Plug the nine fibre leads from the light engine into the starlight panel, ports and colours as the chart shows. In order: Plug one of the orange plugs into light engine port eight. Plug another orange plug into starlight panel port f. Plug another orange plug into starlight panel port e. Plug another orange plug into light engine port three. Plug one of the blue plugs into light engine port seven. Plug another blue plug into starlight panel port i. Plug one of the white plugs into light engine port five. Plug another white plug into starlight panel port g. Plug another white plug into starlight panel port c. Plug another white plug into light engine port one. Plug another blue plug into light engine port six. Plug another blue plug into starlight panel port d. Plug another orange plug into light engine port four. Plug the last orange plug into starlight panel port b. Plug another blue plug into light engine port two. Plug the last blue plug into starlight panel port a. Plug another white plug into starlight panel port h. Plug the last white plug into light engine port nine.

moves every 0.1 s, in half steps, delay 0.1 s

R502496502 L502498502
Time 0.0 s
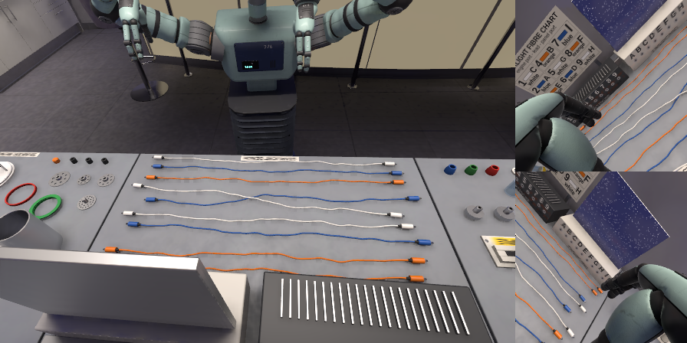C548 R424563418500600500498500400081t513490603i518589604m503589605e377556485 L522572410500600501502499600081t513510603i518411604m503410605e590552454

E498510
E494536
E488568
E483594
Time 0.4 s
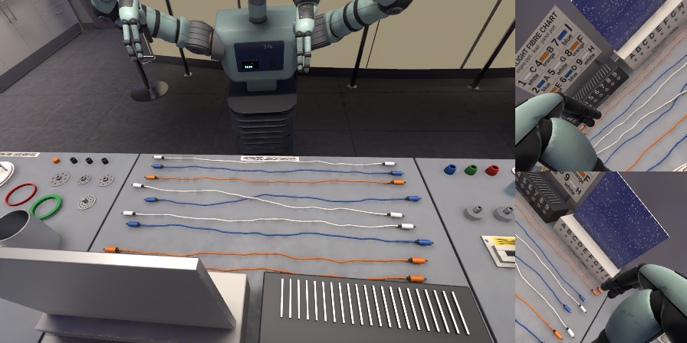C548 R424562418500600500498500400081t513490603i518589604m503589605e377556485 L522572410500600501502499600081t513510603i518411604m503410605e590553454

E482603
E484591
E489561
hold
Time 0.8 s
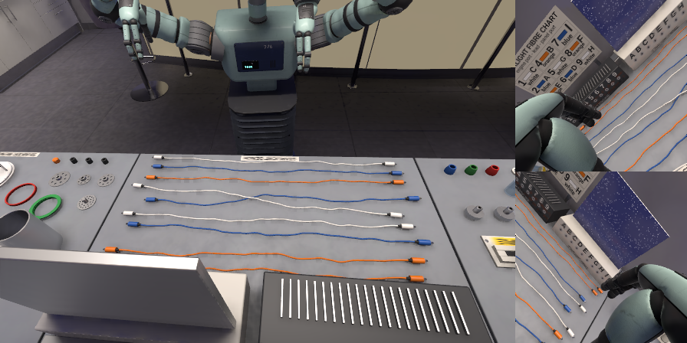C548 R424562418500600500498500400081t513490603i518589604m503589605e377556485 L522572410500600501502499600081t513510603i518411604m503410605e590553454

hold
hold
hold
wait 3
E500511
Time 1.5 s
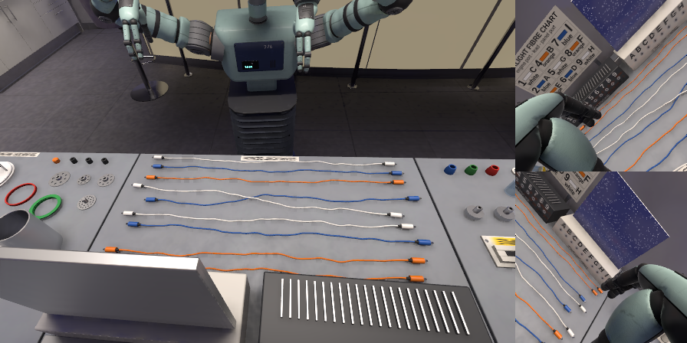C548 R424562418500600500498500400081t513490603i518589604m503589605e377556485 L522572410500600501502499600081t513510603i518411604m503410605e590553454

E500529
E500542
E500537
hold
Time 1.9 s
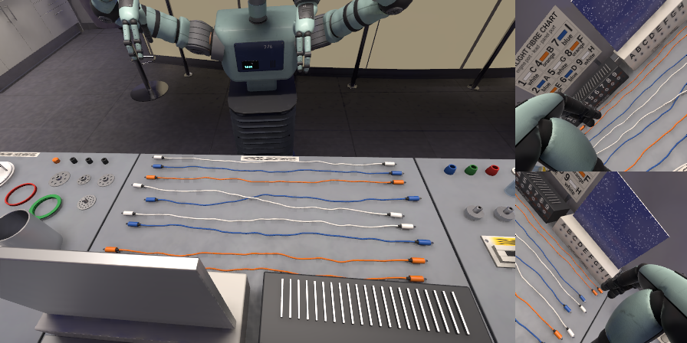C548 R424562418500600500498500400081t513490603i518589604m503589605e377556485 L522572410500600501502499600081t513510603i518411604m503410605e590553454

hold
hold
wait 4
R502498502
R508500502500500494500
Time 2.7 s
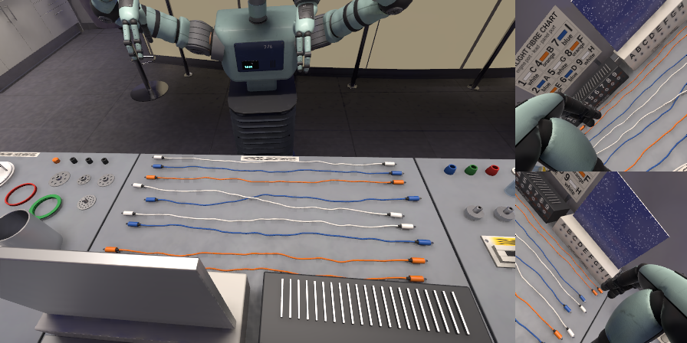C548 R424562418500600500498500400081t513490603i518589604m503589605e377556485 L522572410500600501502499600081t513510603i518411604m503410605e590553454

R518504500500502486500
R526506495501502478500
R538508493503504466500
R550508493507506456500
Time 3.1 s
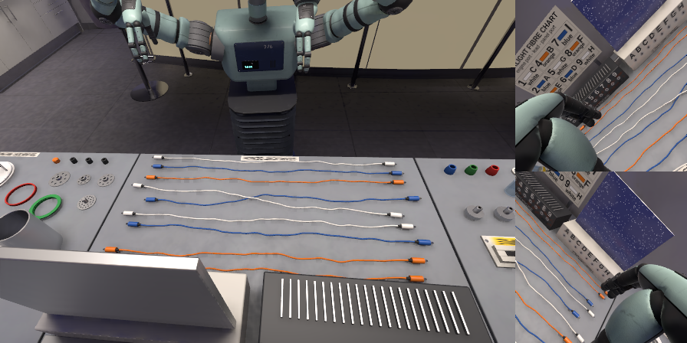C548 R429564417514599501497502400081t513490603i518589604m503589605e376558484 L522572410500600501502499600081t513510603i518411604m503410605e590553454

R558504495511508444500e496512494
R566498496514512432500
R572488498522518419500
R572476496532522409500
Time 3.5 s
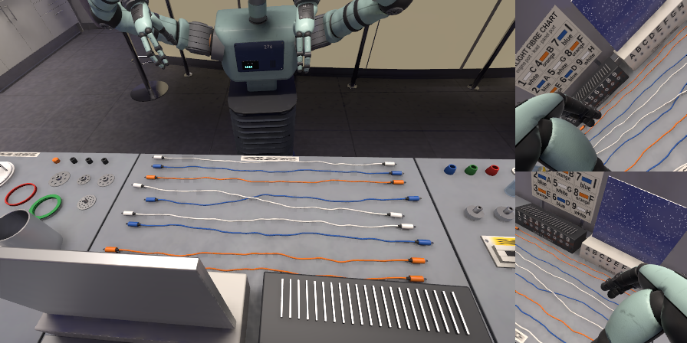C548 R444565415556582508493514401081t513490603i518589604m503589605e375561483 L522572410500600501502499600081t513510603i518411604m503410605e590553454

R564462492543526399500
R552446487555532389500
R531432479567534382500
R505424466577536376500
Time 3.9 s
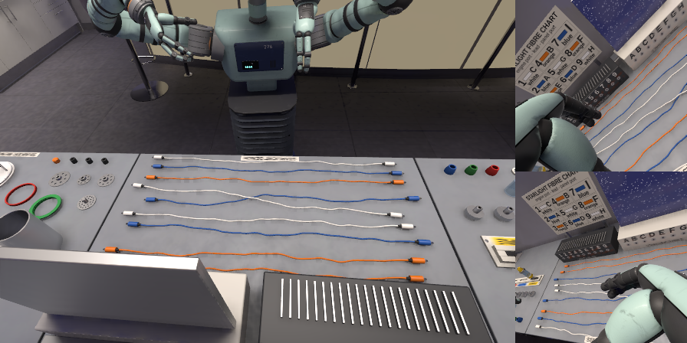C548 R458553413599514508499555416081t513490603i518589604m503590605e372567482 L522572410500600501502499600081t513510603i518411604m503410605e590553454

R473428449589538370500
R442444433597536365500
R414470420601534363500
R392504415603534361500
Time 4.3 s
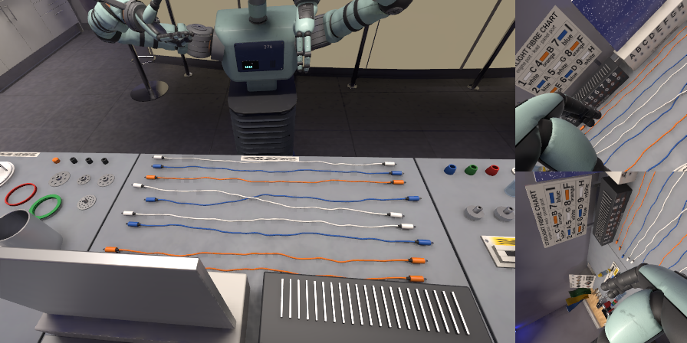C548 R449538398565435461553576461081t513490603i518589604m503590605e370572484 L522572410500600501502499600081t513510603i518411604m503410605e590553454

R380538419600536359500
R376572431597538361500e490526506
R379602447591540368500
R389620467581544374500 L502496504
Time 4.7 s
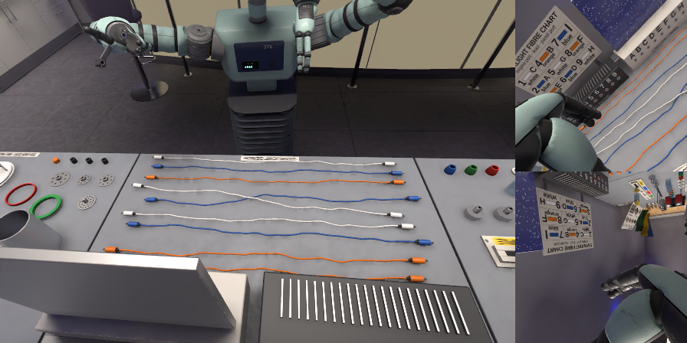C548 R420550379482464408597511477081t513490603i518589604m503590605e367577486 L522572410500600501502499600081t513510603i518411604m503410605e590552455

R404634488575548382500
R420634510567550392500e494518508
R437628526560552404500
R451618537552552419500
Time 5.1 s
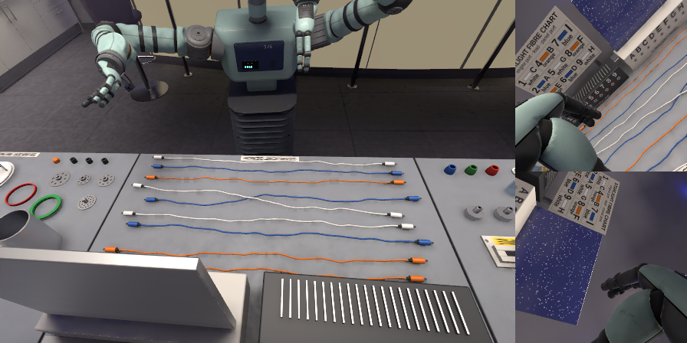C548 R398582377455546424565458436081t513490603i518589604m503590605e366580489 L522572410500600501502499600081t513510603i518411604m503410605e590553454

R461600545546550433500e496512502
R473584547539544447500
R481568544533538459500
R489552536525532469500
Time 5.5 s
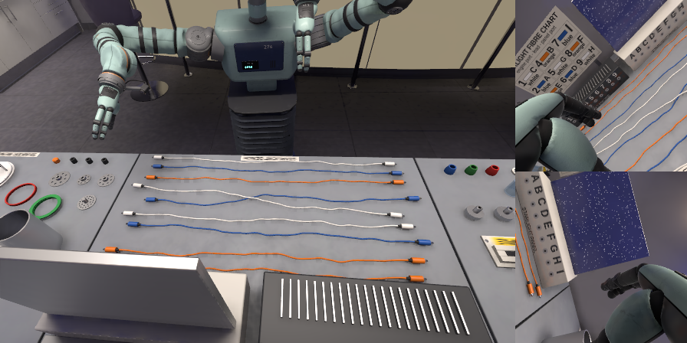C548 R390605387466585460517464408081t513490603i518589604m503590605e365581491 L522572410500600501502499600081t513510603i518411604m503410605e590552455

R495534526517522480500e498512496
R496516516512512488500
R498504508506506496500
hold
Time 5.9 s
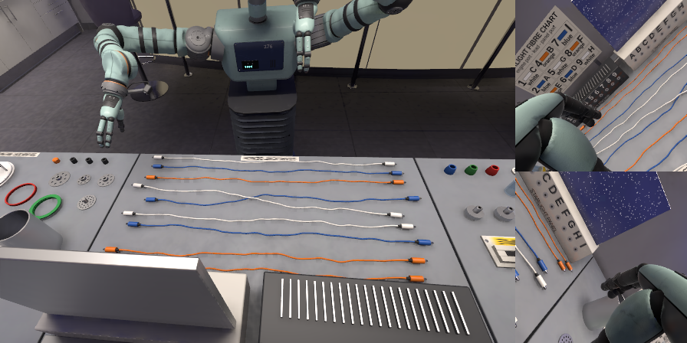C548 R389613392474593475499474403081t513490603i518589604m503590605e365582491 L522572410500600501502499600081t513510603i518411604m503410605e590552455

hold
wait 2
R502494504
R504492506
hold
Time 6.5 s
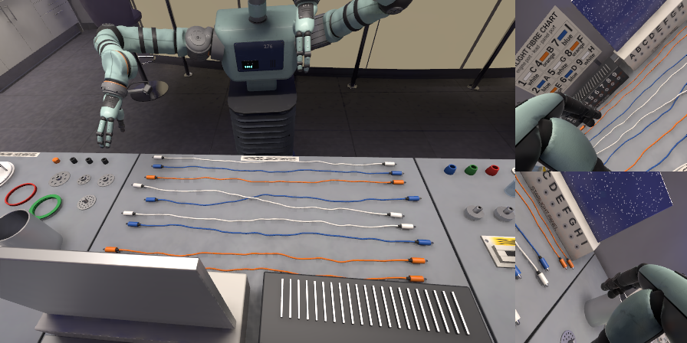C548 R389613393473593476499474403081t513490603i518589604m503590605e365581491 L522572410500600501502499600081t513510603i518411604m503410605e590552455

hold
hold
B503501499
B512502498
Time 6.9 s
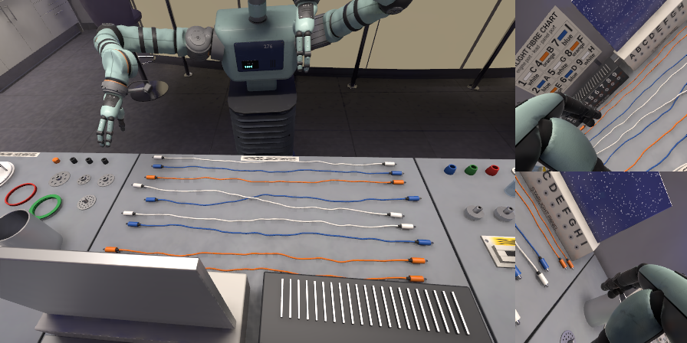C548 R389612393473593476499474403081t513490603i518589604m503590605e365582491 L522571410500600500502500600081t513510603i518411604m503410605e590552454

B523503496
B533505494
B542507493
R504498494500500500500 B550508492
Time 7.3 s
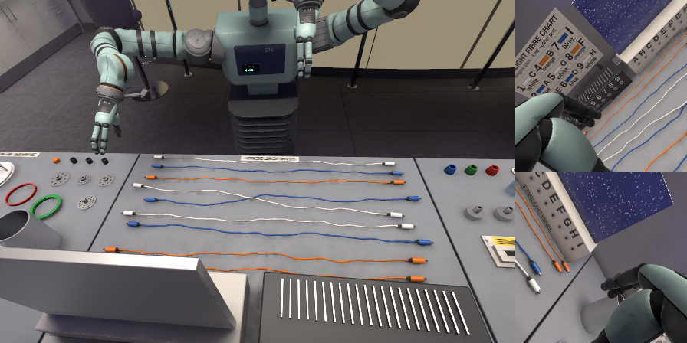C548 R389612380473593476497474403081t513490603i518589604m503590605e366582479 L521572395500600500503500600081t513510603i518411604m503410605e591553438

B555509491
B557509490
R500496506 B558509490
B556509491
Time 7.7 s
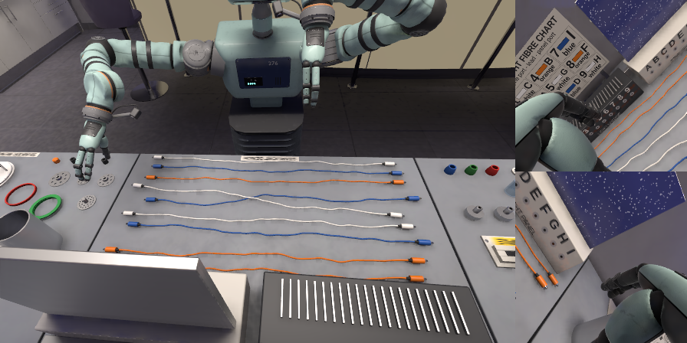C548 R388612358472593477494474404081t513490603i518589604m503590605e368582458 L521572369500600501506499600081t513510603i518411604m503410605e592552410

B551508491
B545507492
B536506494
B526504496
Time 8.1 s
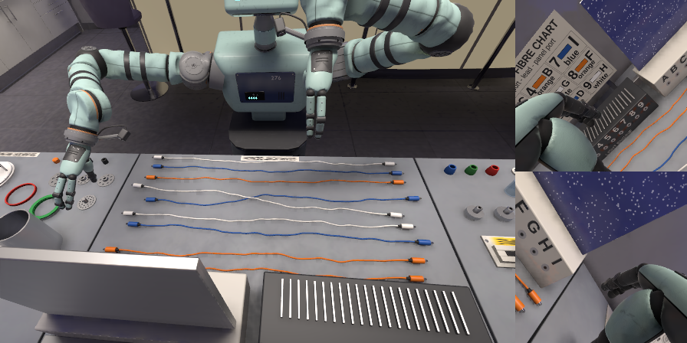C548 R387613340472593478492475404081t513490603i518589604m503590605e369581441 L520572347500600501509499600081t513510603i518411604m503410605e592552388

B515502498
hold
R501494508
hold
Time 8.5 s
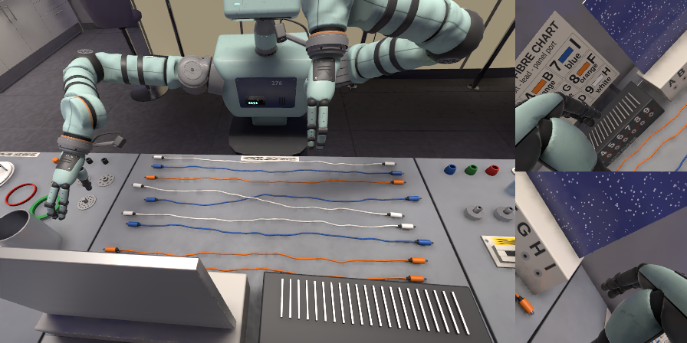C548 R386612338472593477492474404081t513490603i518589604m503590605e369581438 L520571345500600500509500600081t513510603i518411604m503410605e592552384

hold
hold
hold
hold
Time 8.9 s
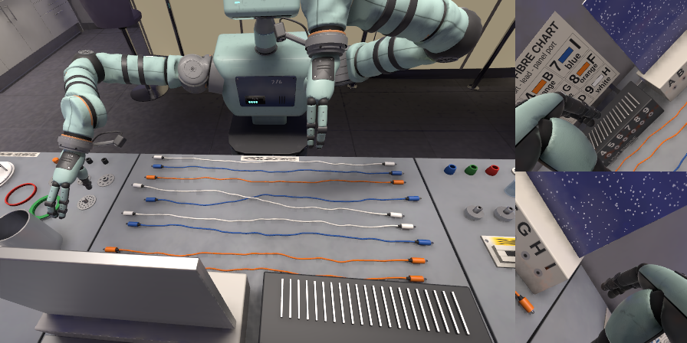C548 R386613337472593478491474404081t513490603i518589604m503590605e369582437 L520572344500600501509499600081t513510603i518411604m503410605e591552384

hold
hold
hold
R504502498t500504501i500496501m500495500 L517514492498500498500t500496501i500504501m500504500
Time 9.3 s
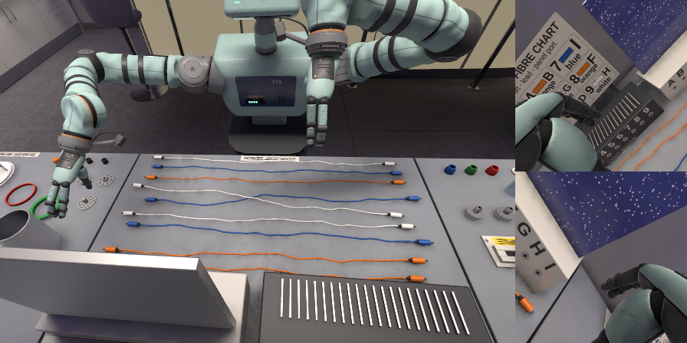C548 R386612337472593477491474404081t513490603i518589604m503590605e369581438 L520572345500600500509500600081t513510603i518411604m503410605e591552384

R504508496t500510501i500490501m500490500 L532530483496500496500t500490501i500510501m500510500
R505510493t500511501i500488501m500488500 L544538477496498496500t500489501i500512501m500512500
R505510493t500513500i500488500m500488500 L548542477493498495500t500487500i500512500m500512500
R508510495t500511500i500489500m500488500 L554548474491500495500t500489500i500511500m500512500
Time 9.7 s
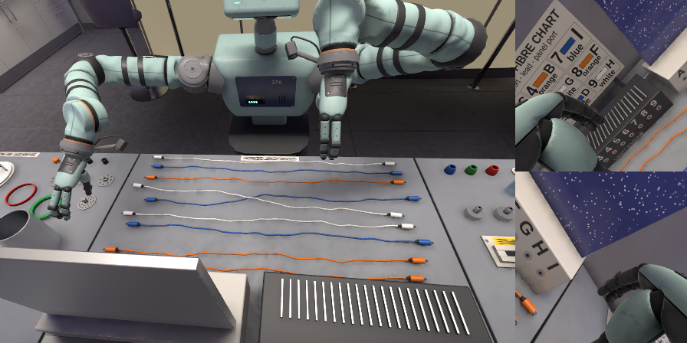C548 R387615336472593478491474404064t513501605i518577606m503578605e369583436 L528580339504600496508503600064t513499605i518423606m503422605e598559384

R507512493t500512500i500489500m500488500 L557554472493500495500t500489500i500511500m500512500
R505514491t500513500i500489500m500488500 L561558472493498493500t500487500i500511500m500512500
R505518491t500504500i500495500m500495500 L563560470491498493500t500496500i500505500m500506500
R505518489t500511499i500494499m500497499 L565562471489498493500t500489499i500506499m500503499
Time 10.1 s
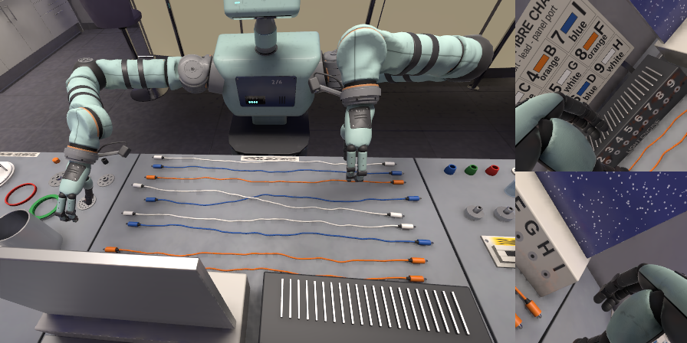C548 R388619333472593478492474404038t513514605i518564606m504564605e369586433 L542594332508599491508509599038t513486605i518436606m504435605e609568387

R505518489t499500500i500498500m500498500 L569562471489498493500t500500499i500502500m500502500
R505518491t500503500i500496500m500495500 L567560469491498493500t500497500i500504500m500505500
R505518491t500502500 L565560467491500491500t500495499i500504499m500502500
R503516490t501514497i500491498m500496499 L565560467491500493500t502478494i500515496m500507498
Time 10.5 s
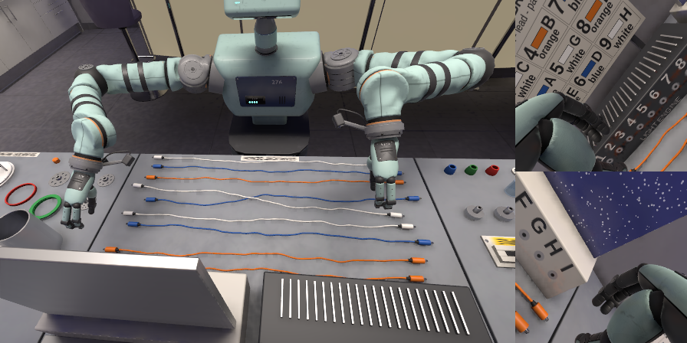C548 R389624331472593478492474404031t513517605i518561605m504561605e370590430 L557608325515598484508515599031t513483604i518440605m504439605e617577393

R503516490t500501500i500499500m500499500 L563560470491498493500t500498500i500501500m500501500
R503516490t501509498i500493499m500496499 L559560470491498493500t501491498i500506499m500505499
R503516492t500495501i500503501m500500501 L556556472491498495500t499510503i500493502m500499501
R503514494t500496501 L554550474491498495500
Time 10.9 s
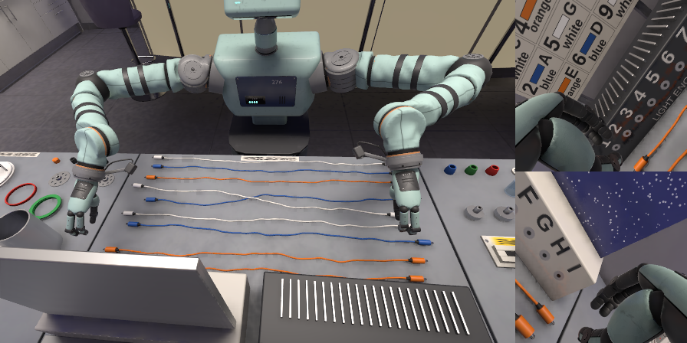C548 R389628328472593478492474404019t513525603i518555605m504558605e370593427 L570622317520596478508521598016t513473603i518446604m504443604e622583398

R503510494 L548546477491500495500
R503510494m500501500 L542540480493500495500
R504508496 L536532482493498495500
L521518492
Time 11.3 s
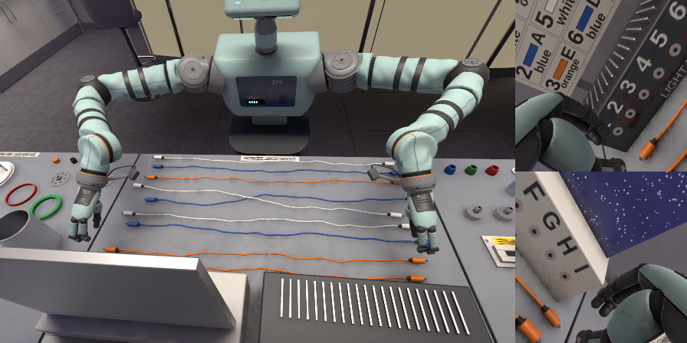C548 R390631326472593478492474404027t513519605i518559605m504559605e370596426 L580631312524593474508525596027t513481604i518441605m504441605e624586400

hold
R500496502 L500496502
hold
hold
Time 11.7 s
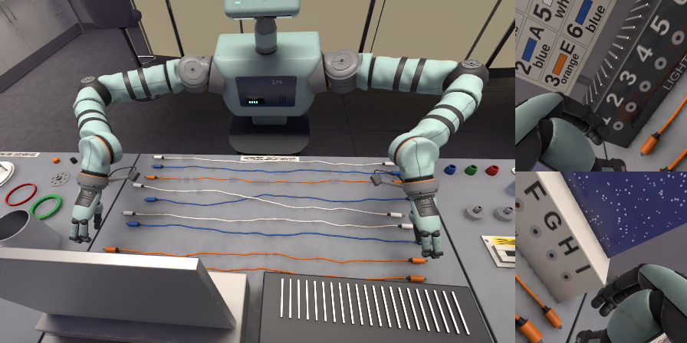C548 R390632326472593478492474404027t513519605i518559605m504560605e371596425 L581632312524593473508526596027t513481605i518441605m504441605e624587400

hold
L500494502
hold
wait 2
R495512492500498500500t500503500i500498500m500499500 L501510492506500499500t500497500i500501500
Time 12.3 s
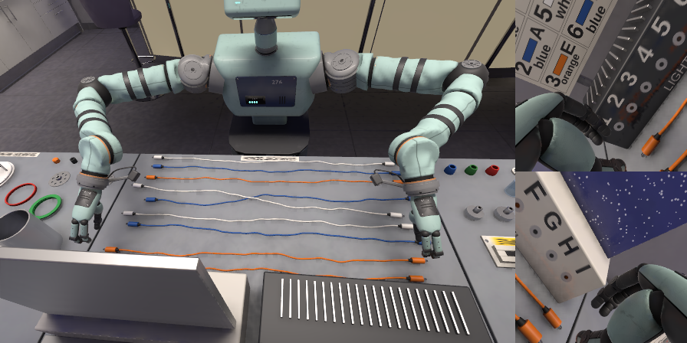C548 R390631326472593477492474404027t513519605i518559605m504560605e371596425 L581632312524593473508526596027t513481605i518441605m504441605e624587400

R490528483500496500500t500508498i500495499m500498499 L500524480512500499500t501491498i500504499m500502499
R490538477t500504500i500498500m500499500 L497534474514500499500t500497500i500501500m500501500
R490542477498498500500t500499500i500501500m500499500 L499540474512498499500t500501500
R494544481 L502544476i500499501
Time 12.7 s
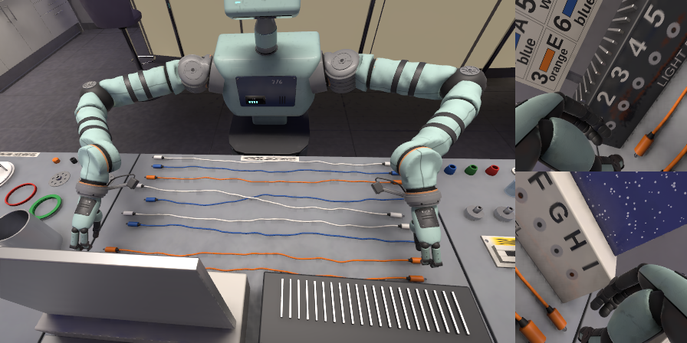C548 R388639322472593477493474404020t513524604i518556605m504558605e372601422 L581638307525595481508517598021t513476604i518443605m504442605e621591394

R498542482i500501500 L502542480502500500500
R501536486 L500536484
R501528490500500500500 L501528488
R499516494 L500514496
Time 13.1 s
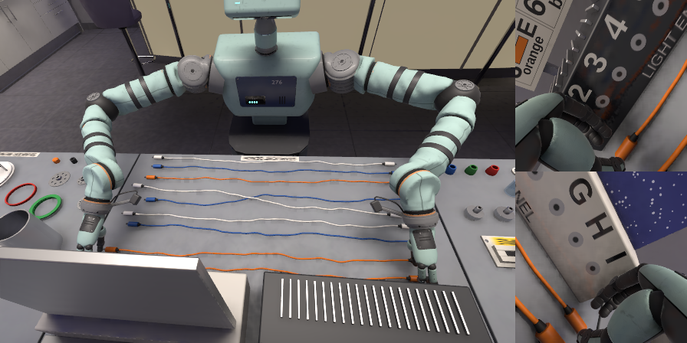C548 R388648317473593477494474404024t513521604i518558605m504558605e373607419 L581648302525595484508515599025t513479604i518442606m504442605e618596390

hold
L500500500
R500498500
Rm500501500 L500500500
R500502500502500500500 L500504500
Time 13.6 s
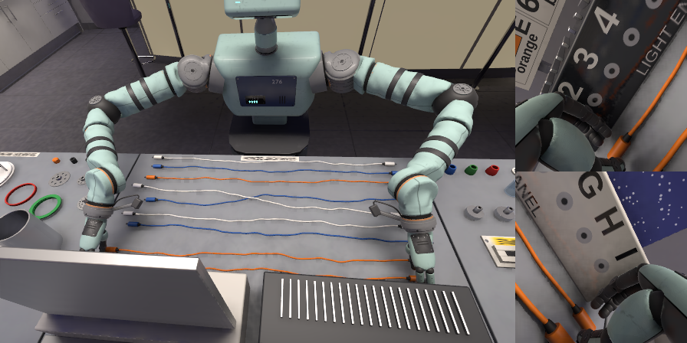C548 R388649317473593476494473404024t513521604i518558605m503557605e374608419 L581649302525595483508515599024t513479604i518442606m503442605e618596390

R502504502504500500500m500502500 L498508500m500499501
R502506502m500502501 L498510502
R502506502504500500500 L498510502
hold
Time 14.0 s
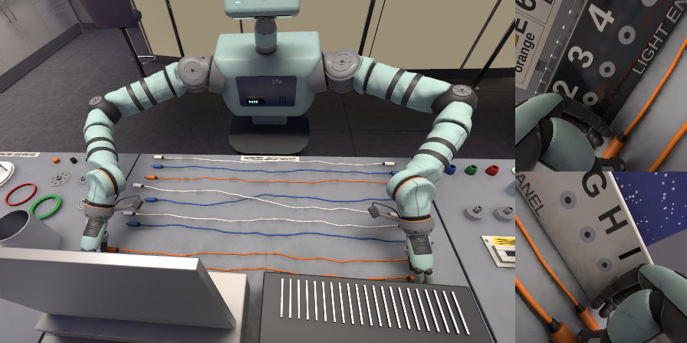C548 R388651317473594477494475403025t513521604i518558605m503558605e374609419 L581651302525595483508515599025t513479604i518442606m503442606e618598390

L500500502
Lm500500499
hold
Rt500502500i500498500m500497499 Lt500498501i500503500m500503500
R500498502506500499500t500504499 L500498502502500502500t501496500i500504499m500502500
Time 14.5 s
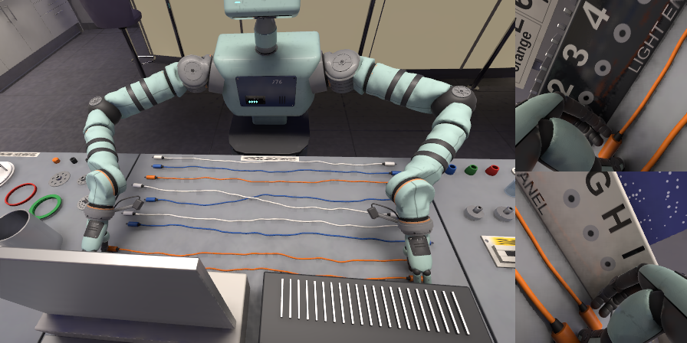C548 R388651317473594478494476403024t513521604i518557605m503558606e374609418 L580652302525595484508515599023t512478604i518442606m503443605e618598390

R500500502512500499500t502516496i500490498m500493498 L500500502506500501500t502485496i500512497m500506499
R500500502514500499500t503527490i499483494m500490497 L502500502508500499500t501499500i500501500m500501500
R500498504516502500500t503528488i499481493m501490496 L502500504510500499500
R499498506516502500500t499491502i500504501m500503501 L502498504510500499500t500506502i500496501
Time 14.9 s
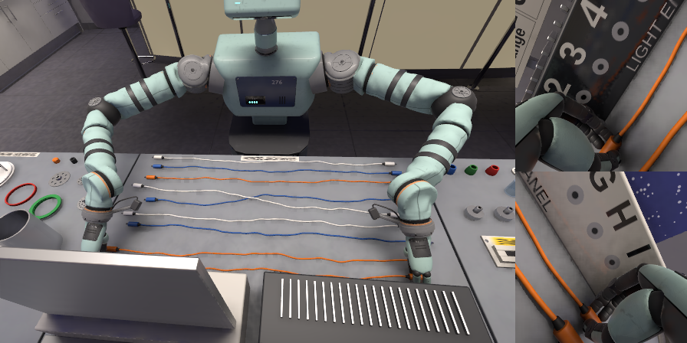C548 R388652318473596489493486401006t513533602i517552604m503551604e375607416 L581652303525596490508509599014t513472604i518446605m503446605e617597389

R498498504516500498500t499488503 L502498504510498499500t500506501
R500500504516500498500t499486503i501504501m500505502 L502500504508498499500t500506501
R502500504512500499500t500492502 L500500502508500499500t500505501
R502498504506500499500t500498501i500500501 Lt500504501i500501500
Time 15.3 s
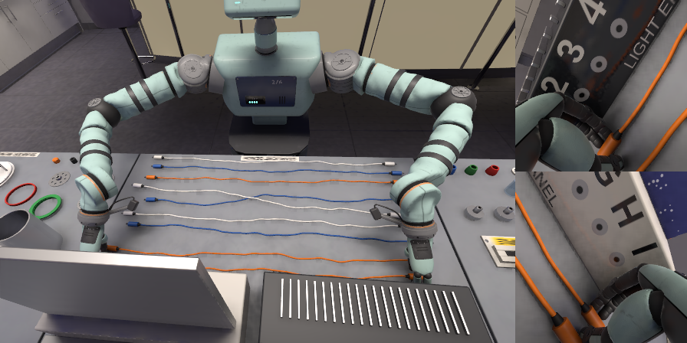C548 R388652319474597499493497400022t512521605i517556605m504556605e377606413 L581652303525597496507502600021t513478605i518444605m503445605e616596387

Rt501502500i500499500m499500500 Lt500499500
Rm500499500
hold
Ri501499500
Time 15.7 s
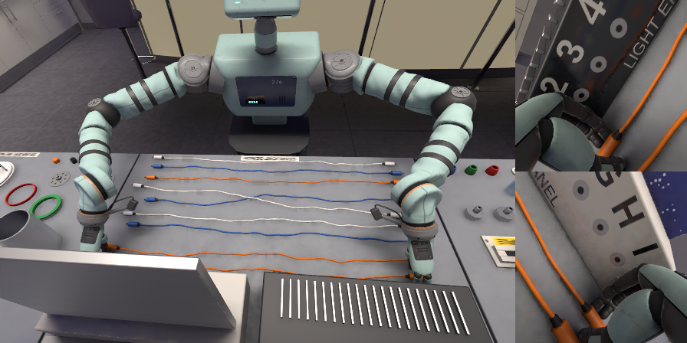C548 R388652319474597500493498400021t513523605i517556605m503555606e377606412 L581652303525597497507502600020t513477605i518444606m503445605e616596387

Rt500501500
Li500502500
Ri500499500
Li500502499
